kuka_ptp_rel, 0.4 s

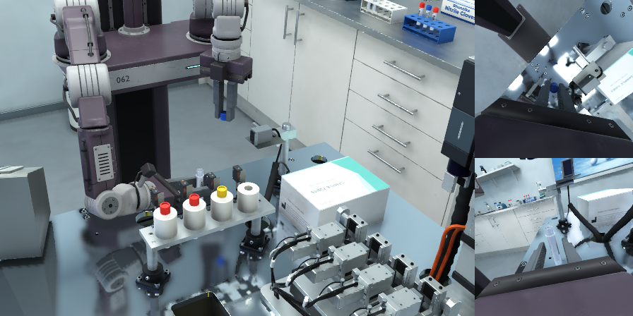R joints 13 96 65 68 85 18, 412 -21 50, -12 97 -20, 99 12 -1, 40. L joints -23 27 105 0 48 144, 403 44 231, 0 0 -100, 85 53 0, 19. Torso joints 730. Camera 1456 -546 840, -73 44 -52, 49 87 3

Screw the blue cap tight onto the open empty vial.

R: PTP_REL {A1 -0.08, A2 0.85, A3 -1.16, A4 0.00, A5 0.24, A6 0.40}
R: GRIP(0.0)
L: GRIP(0.0)
